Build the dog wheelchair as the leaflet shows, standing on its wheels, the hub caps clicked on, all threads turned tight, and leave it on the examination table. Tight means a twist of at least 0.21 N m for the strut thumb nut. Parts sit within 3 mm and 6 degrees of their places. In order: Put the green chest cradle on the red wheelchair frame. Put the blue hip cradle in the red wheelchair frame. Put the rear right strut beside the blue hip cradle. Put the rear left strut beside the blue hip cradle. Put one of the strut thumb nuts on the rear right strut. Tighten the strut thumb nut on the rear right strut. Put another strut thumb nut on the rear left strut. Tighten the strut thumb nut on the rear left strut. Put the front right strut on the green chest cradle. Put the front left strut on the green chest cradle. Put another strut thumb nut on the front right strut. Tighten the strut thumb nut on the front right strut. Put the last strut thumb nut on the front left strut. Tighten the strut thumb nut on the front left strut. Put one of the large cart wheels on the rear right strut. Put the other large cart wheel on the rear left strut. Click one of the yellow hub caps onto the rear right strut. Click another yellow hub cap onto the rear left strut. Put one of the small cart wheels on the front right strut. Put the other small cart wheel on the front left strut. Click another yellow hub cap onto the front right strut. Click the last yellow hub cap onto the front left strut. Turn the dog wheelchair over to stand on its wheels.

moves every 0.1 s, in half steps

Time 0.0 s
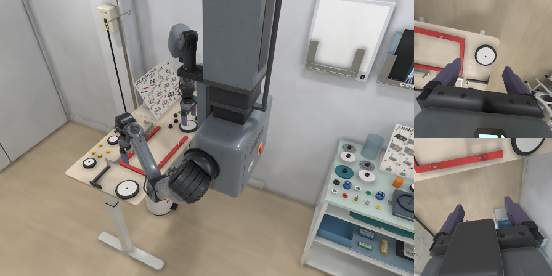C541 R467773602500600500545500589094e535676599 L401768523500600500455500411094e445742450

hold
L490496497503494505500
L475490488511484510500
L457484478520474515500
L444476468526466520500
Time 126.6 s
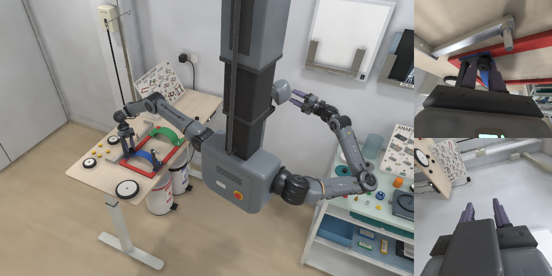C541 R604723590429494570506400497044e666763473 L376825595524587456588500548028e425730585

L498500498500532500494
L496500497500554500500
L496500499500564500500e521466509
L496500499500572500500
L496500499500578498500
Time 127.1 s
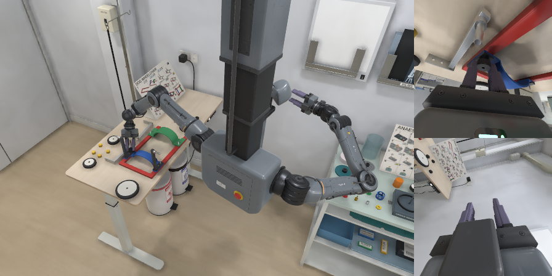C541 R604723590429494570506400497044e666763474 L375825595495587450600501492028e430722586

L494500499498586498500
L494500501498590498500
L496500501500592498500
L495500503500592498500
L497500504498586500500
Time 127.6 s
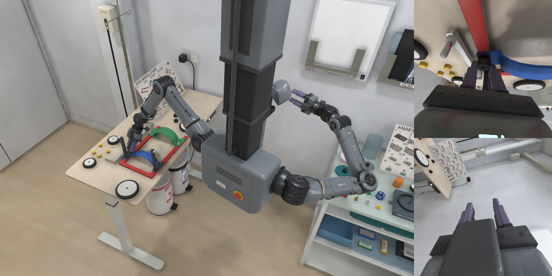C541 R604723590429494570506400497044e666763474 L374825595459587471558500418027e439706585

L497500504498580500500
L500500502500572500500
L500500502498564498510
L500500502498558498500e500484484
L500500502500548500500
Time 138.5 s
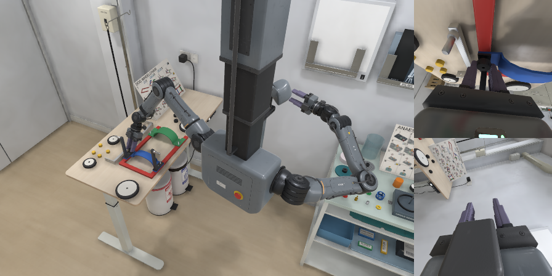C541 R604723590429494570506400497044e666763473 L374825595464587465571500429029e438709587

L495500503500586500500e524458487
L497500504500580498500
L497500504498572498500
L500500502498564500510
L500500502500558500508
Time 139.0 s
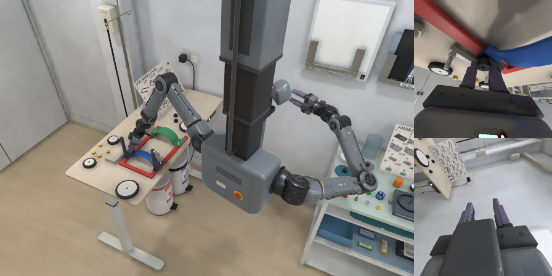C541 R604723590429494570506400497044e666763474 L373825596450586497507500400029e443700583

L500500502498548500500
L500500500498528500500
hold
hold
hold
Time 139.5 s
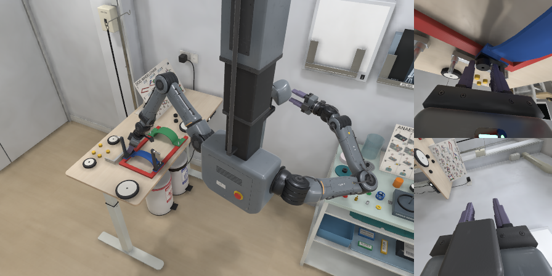C541 R604723590429494570506400497044e666763474 L373825596450587505489500401037e443699582

L500500500500500500500
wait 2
L500500498500474500500
L501500496500448500500
L500500498500434500500
L501500496500426500500
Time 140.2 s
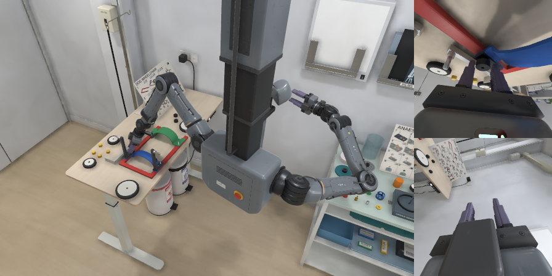C541 R604723590429494570506400497044e666763473 L374825596451587489521500402037e443701584

L501500494500414500500
L503500494500404500500
L505500497500398500500
L506500497498394500500
L506502497498396500500
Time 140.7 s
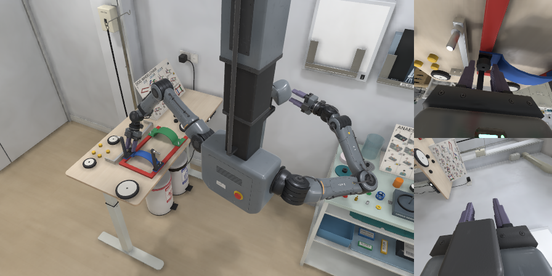C541 R604723590429494570506400497044e666763473 L374825595479587455591500459037e435714587

L506502499500402500487
L506500499500410500500
L506500499500420500500
L504502501500432500500
L504502503500448498500
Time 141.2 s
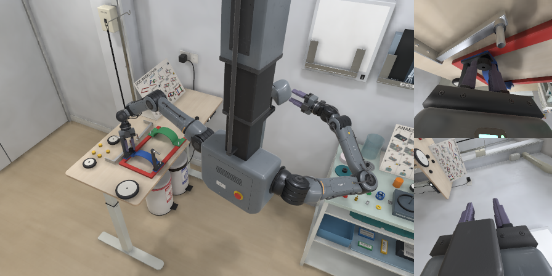C541 R604723590429494570506400497044e666763473 L376825595519587454592500539028e426729585

L500502500500488500500
L498502498500532500500
L496502497500556500495
L496502497500564500500e521466509
L496502497500570500500
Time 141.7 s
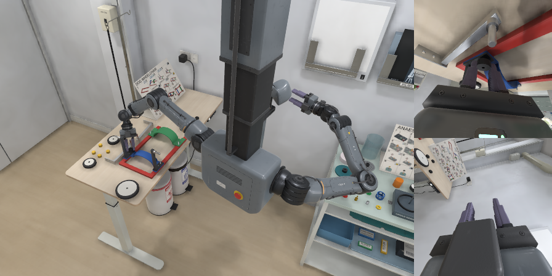C541 R604723590429494570506400497044e666763473 L375825595507587451599500514027e429725587

L496502497500578500500
L494502499500586500500
L494502499500592498500
L494502501500594498500
L496502501500592500500
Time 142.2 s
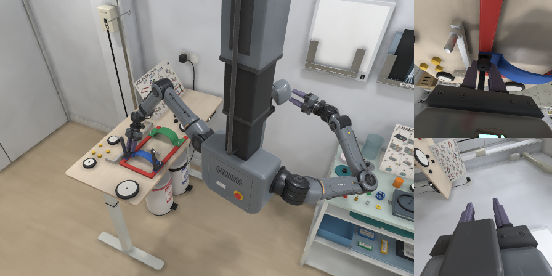C541 R604723590429494570506400497044e666763474 L374825595468587462577500436027e438709586

L496502501500586500500
L498502502498580500500
L498502502498572500500
L498502502498564500510
L498502502498556500500e498486486
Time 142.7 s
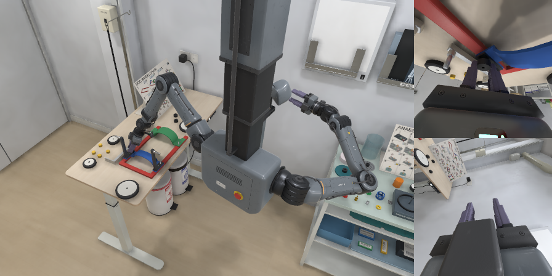C541 R604723590429494570506400497044e666763474 L373825596450586494513501401027e444700584

L500502502498548500500
L500500500498530500500
hold
hold
hold
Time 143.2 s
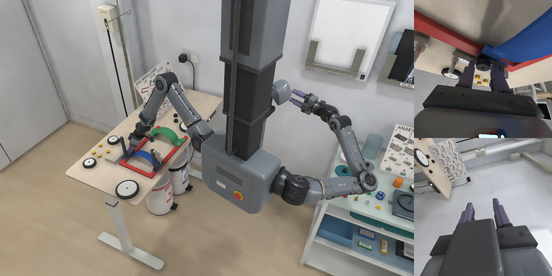C541 R604723590429494570506400497044e666763474 L374825596450586506489500401037e443699582

hold
hold
L498502498500474498500
L498502498500448498500
L500500498500434500500
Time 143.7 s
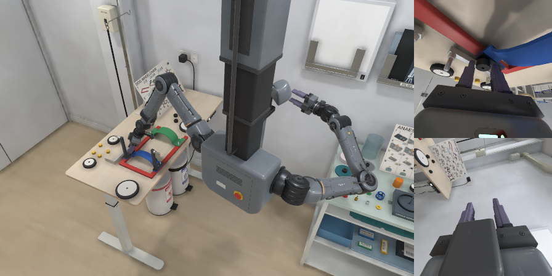C541 R604723590429494570506400497044e666763474 L373826596451587493515500401037e443700583

L501498496500426502500
L501500494500414500500
L503500494500404500500
L505500497498398500500
L506500497498394500500
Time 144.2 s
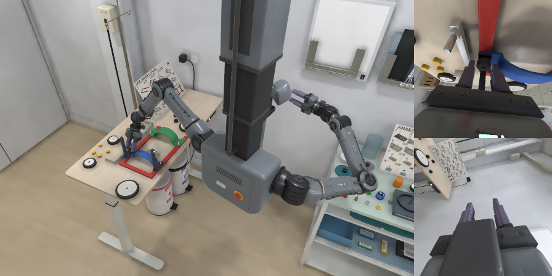C541 R604723590429494570506400497044e666763474 L374825595475587457586500449037e437710587

L506502497500396500500
L506502497500402500487
L506500499500412500500
L506500501500422500500
L506502501500430500500
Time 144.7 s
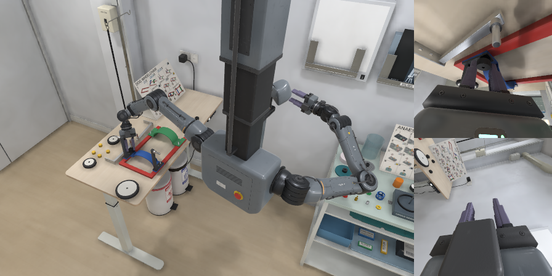C541 R604723590429494570506400497044e666763473 L376825595516587453594500533029e428727586

L504502501500446500500
L500502500500488500500
L498502498500532500493
L496502497500556500504
L496502497500564500500
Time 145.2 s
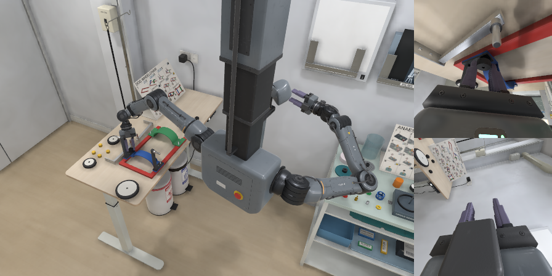C541 R604723590429494570506400497044e666763473 L376825595511587451598500521029e428727586

L496502499500572500500e525458510
L494502499500580500500
L494500499500586500500
L494500499500590500500
L494500501500594500500
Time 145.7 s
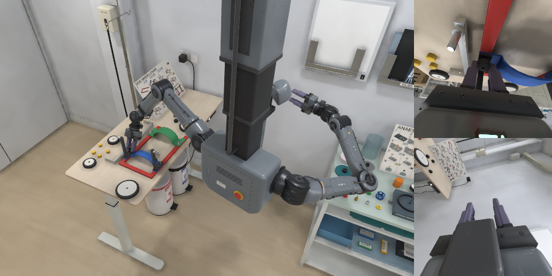C541 R604723590429494570506400497044e666763473 L374826595472587459583501444028e436712587

L496500501498594498500
L497500504498590498500e524456487
L499500506498584498500
L501500504500576498500
L502500502500566500510
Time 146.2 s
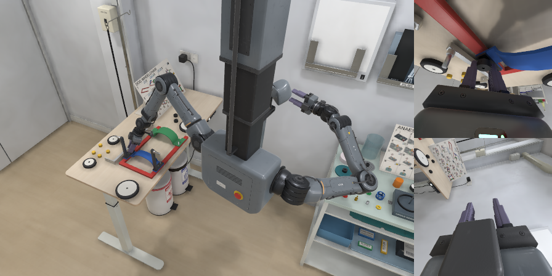C541 R604723590429494570506400497044e666763473 L374826596451587491518500402028e443701584

L500498502500558500509
L498498502498548500500
L500498500498528500500
hold
L498500500500502500500
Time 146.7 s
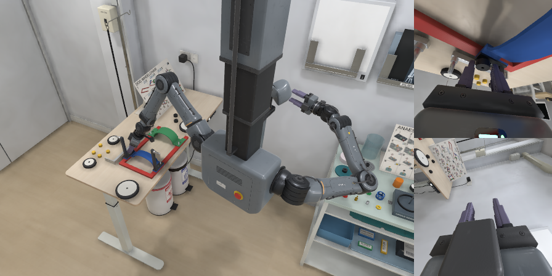C541 R604723590429494570506400497044e666763473 L374826596450586505490500401038e444699583

hold
hold
hold
L500500500500476500500
L500500498500450500500
L501500496500434500500
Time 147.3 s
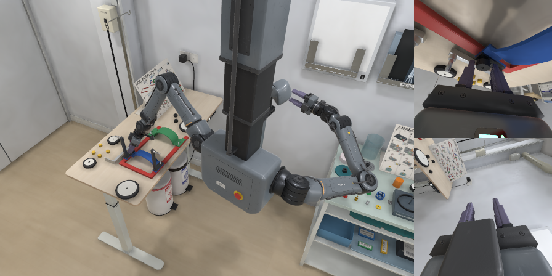C541 R604723590429494570506400497044e666763473 L373826596450587496508500400038e443700584

L501500496500424500500
L501500494500414500500
L503500494500404500500
L505500497500398500500
L506500497500394500500
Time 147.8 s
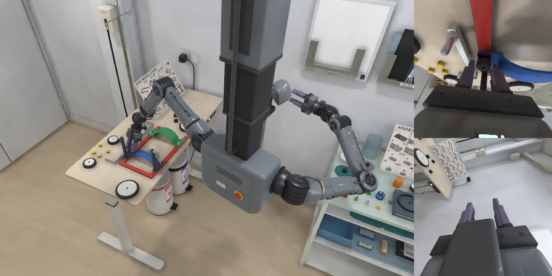C541 R604723590429494570506400497044e666763473 L374826595470587460581500441038e437710587

L506500497498396500500
L506500497498402500500
L506502499500412500500
L506502501500422500462
L504500501500430498500
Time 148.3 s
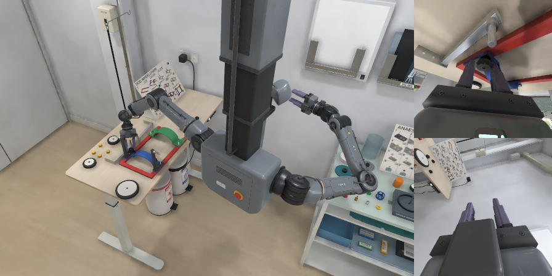C541 R604723590429494570506400497044e666763473 L376826595513587452596500527038e428727586

L502500500500442498500
L502500500500468500500
hold
hold
L498500500500520500500
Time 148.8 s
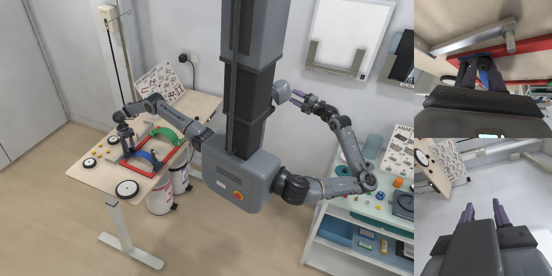C541 R604723590429494570506400497044e666763473 L376826595526587457586500552029e424731584

L496500497500542500500
L496500497500554500500
L496500497500550500500
L498500500500530500500
hold
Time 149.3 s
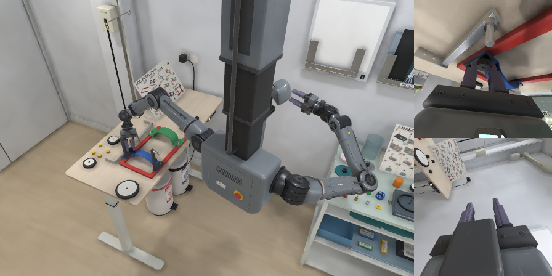C541 R604723590429494570506400497044e666763473 L376826595508587451599500516027e429725587

hold
hold
L498500500500522500500e504490499
L496500499500544500500
L496500499500552500500
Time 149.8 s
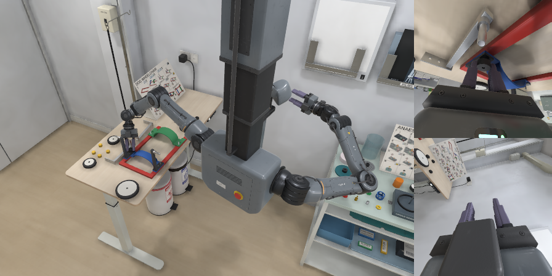C541 R604723590429494570506400497044e666763474 L375826595500587450600500501027e430722587

L496500499500550500500
L498500500500534500500
hold
hold
hold
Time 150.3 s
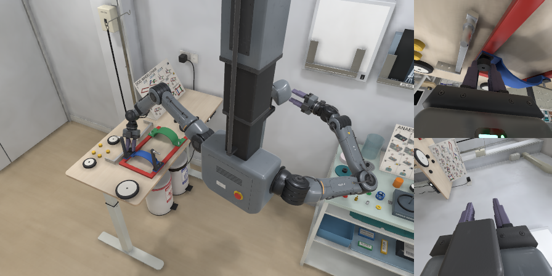C541 R604723590429494570506400497044e666763474 L375826595489586451598500478027e433718587

L500500500500504498510
hold
hold
hold
L500500500500502500500
hold
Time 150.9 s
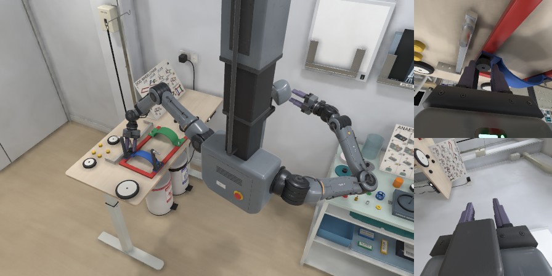C541 R604723590429494570506400497044e666763474 L375826595488587451597500477037e433717587

hold
hold
L503468510
L508438529502502498500
L525442566511510493500
L545460595520518487504
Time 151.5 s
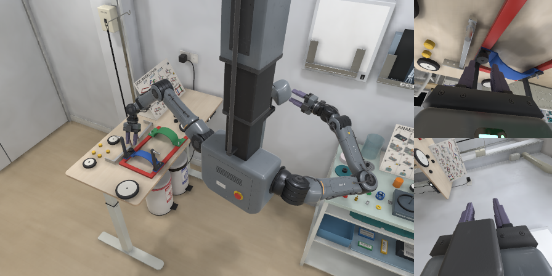C541 R604723590429494570506400497044e666763474 L378816602489589455596499473037e437711587

L561474610525520481500
L567482614529522482506
L571490611531520482500
L577496610533518482503
L582506608535518483500
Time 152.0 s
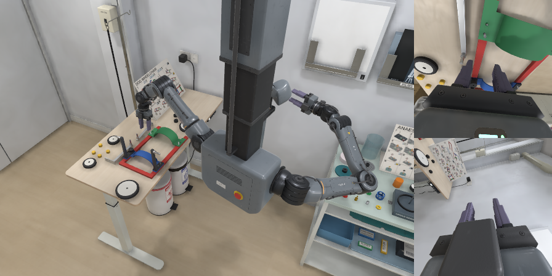C541 R604723590429494570506400497044e666763474 L397812632498598482588493454046e438706584

L584512607535516481500
L585518603535514481500e469526490
L585522601535512483500e469536494
L587528599535512483500
L587532597535510483503
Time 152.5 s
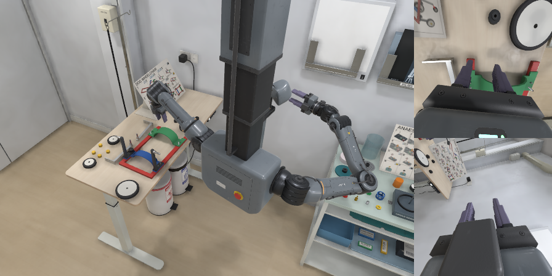C541 R604723590429494570506400497044e666763474 L421817660515598513580495440046e431713582

L584536593532506484500
L575538583528504486500
L554540558520504489500
L530540534513502494500
L512528516
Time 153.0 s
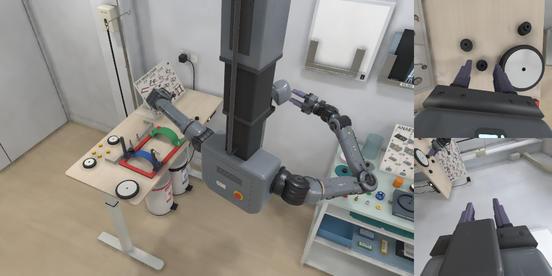C541 R604723590429494570506400497044e666763474 L439826679528590533577500436049e428727587

hold
hold
hold
L500508500
L502514500
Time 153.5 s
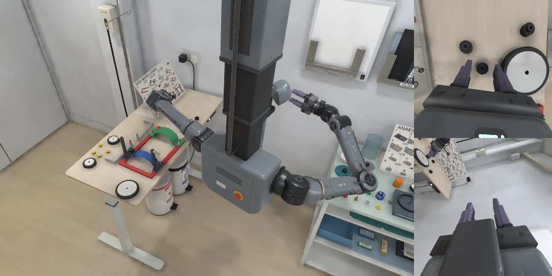C541 R604723590429494570506400497044e666763474 L439829680528590533577500436049e428729587

L502520500
L502522502500500500460
L502520502500500500460
L502514502500500500460
L502508502
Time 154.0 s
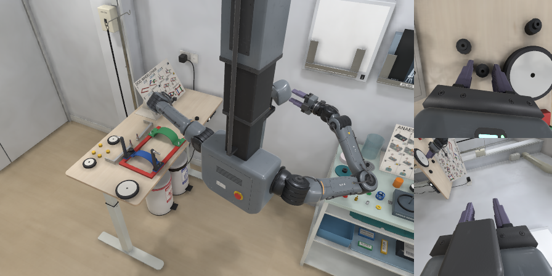C541 R604723590429494570506400497044e666763474 L440834680528590533577500436036e428733589

L500502500500500500460
L500500500500500500471
hold
hold
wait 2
L506468497500500498500
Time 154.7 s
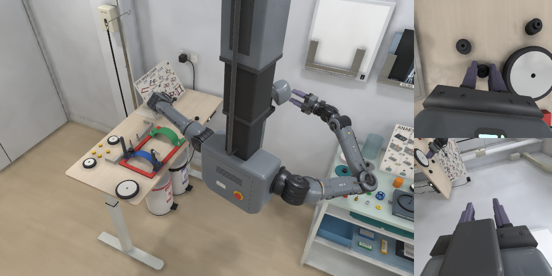C541 R604723590429494570506400497044e666763474 L440833680528590533577500436028e428733589

L523440493499502492500
L563440485499508478500
L605460470497514465500
L625474461497514461500
L629478460498514459500
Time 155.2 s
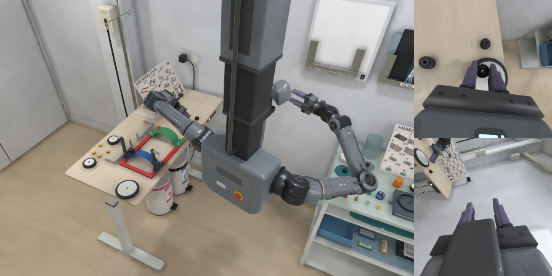C541 R604723590429494570506400497044e666763474 L464820673553580528568480429028e425727583

L627482457498516459500
L626484453497516461500
L624486451495516461500
L622488448495516461500
L621488444495516461500
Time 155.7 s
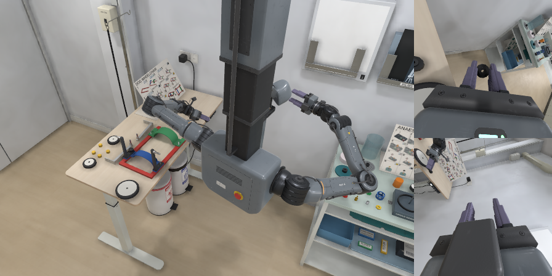C541 R604723590429494570506400497044e666763474 L498816659582556515544455422028e422734582

L618486440495514461500
L614484437495514461500
L612482435495516461500
L611478431496518459500
L605476428496518459500
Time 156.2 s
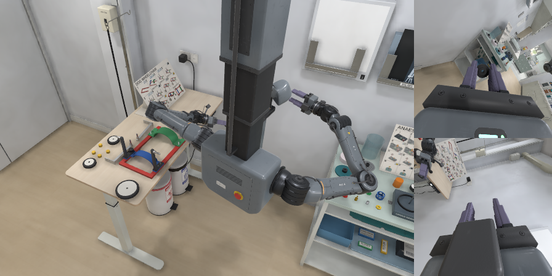C541 R604723590429494570506400497044e666763474 L529811640598522499512441420028e424746587

L600472423496518459500
R496504499498498500500 L595470416494520457500
R476526497492492501500 L587464411494522455500
R457554490486486500500 L582458408492522454500
R445580478478480501500 L570452403493522453500
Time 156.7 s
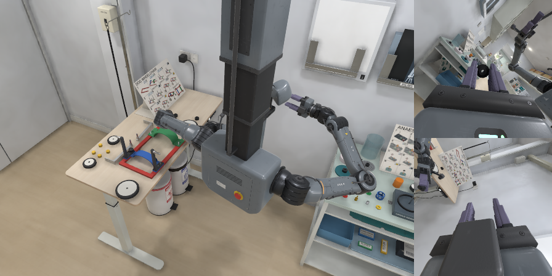C541 R598731589424499565506400505044e665764475 L553801615596480479471439426028e432765593

R442598466469476502500 L561448399493524451500e548578519
R450606457467476503500 L547440396491526450500
R453608449465478503500 L535430396491528450500
R449606448465480503500 L516430403493526453500
R444600454467482503500 L502432413492524456500
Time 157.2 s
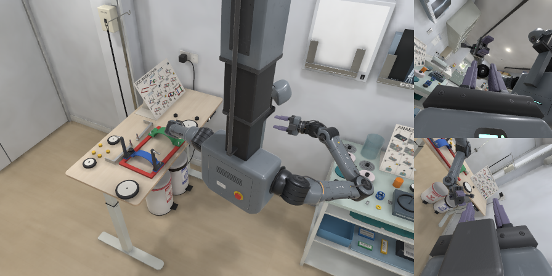C541 R583760576412513546506408538044e664772472 L562783587569438462430457443028e445785596

R439586463471484504500 L495442435495520465500
R439568475477488503500e490520515 L494456455495514475500
R442544494486494502500e489512523 L495476477498508488500
R454522508e488510527 L497492494
R473508508e491506519
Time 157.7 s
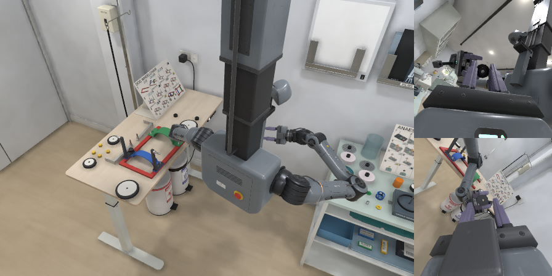C541 R568774573409517537505414551044e661777477 L561775579555427459419467451028e450792595

Re497502508
hold
R502500498
hold
hold
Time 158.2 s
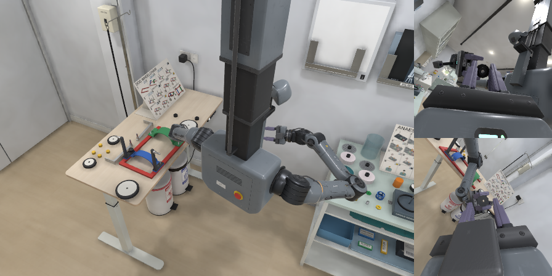C541 R568774573409517537505414551044e661778477 L561775579555427459419467451028e450791595

hold
L502500500
hold
hold
hold
R493502505
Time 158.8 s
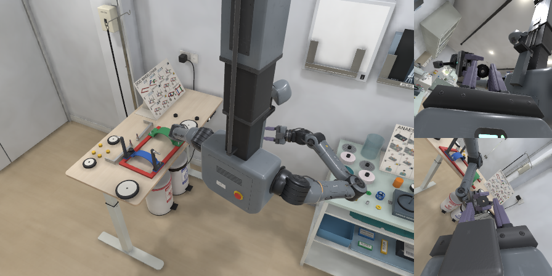C541 R568774574409517537505414551044e661778477 L561775579555427459419467451028e450792595

R485504508500498500500
R476506511
R474506513500500500460
R474506511500500500460
R481504507500500500460
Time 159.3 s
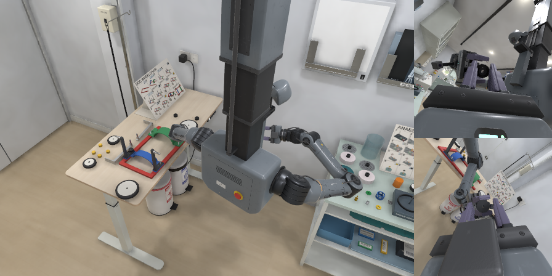C541 R561775576408517536504414551044e658779483 L561775579555427459419467451028e450792595

R490502503
R498500500500500500460
R500500500500500500472 L500500500
hold
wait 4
L500500500500500500516
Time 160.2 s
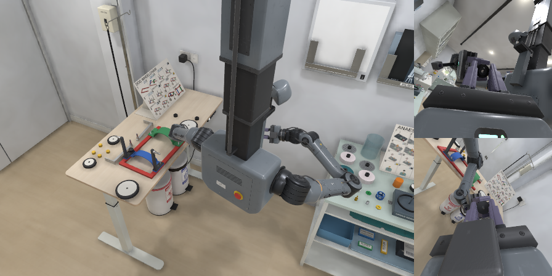C541 R561776577409517537504414551027e658779484 L561775579555427459419467451028e450792595

hold
hold
hold
hold
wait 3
L484522512
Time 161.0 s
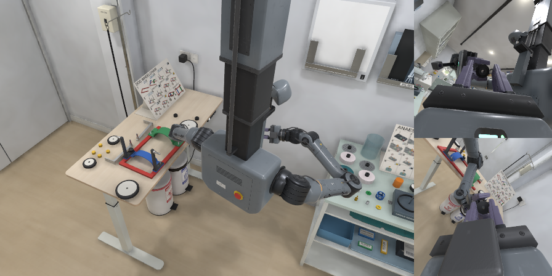C541 R561776577409517537504414551027e658779484 L561775579555427459419467451044e450792595

L472540526502500500500
L492532545509500507500
L526508558520502515500
R502498502 L556478564527498522500
R500494502 L570456560533492525500
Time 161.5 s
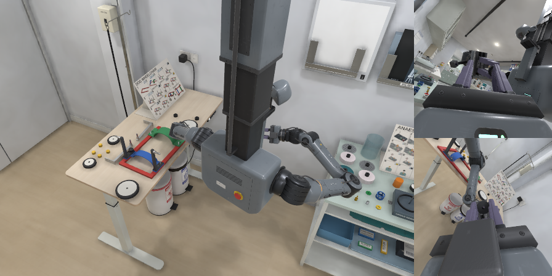C541 R561776577409517537504414551027e658779484 L564779592562439450423466447044e451787598

R492478503501498496500 L569442554535486525500
R483458508499496490500 L565432554533480523500
R476438513498494484500 L559426555533476521500
R475426519495494479500 L550422558533472521500
R480424527488496468500 L536424562530470518500
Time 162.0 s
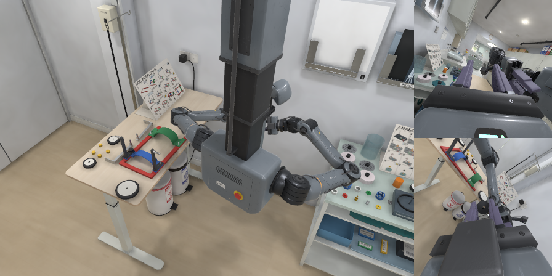C541 R556763580410528533493415553026e656767495 L582760607580470449441473424044e453768607

R491430535482498459500 L524430562528470516500
R519456537476502454500 L513442552523476511500
R548486535472506452500 L502458541517480506500
R577514529472510454500 L501480522509488505500
R596532522472514456500e462390501 L499494506
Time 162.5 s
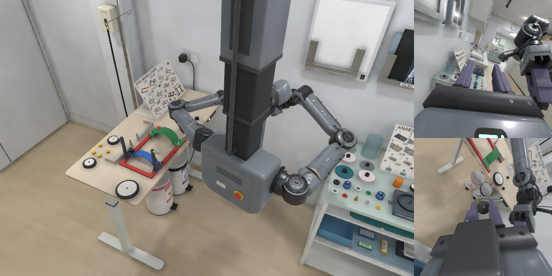C541 R565754589431568523464440571027e646730509 L585746619591486462460484410044e451759607

R607542513473514460500e463396489 L500500500
R610546505475512462500e461410489 Le500494500
R601550498478508469500e463432493
R588548492481506475500e470456498
R570542490484504482500e476472501
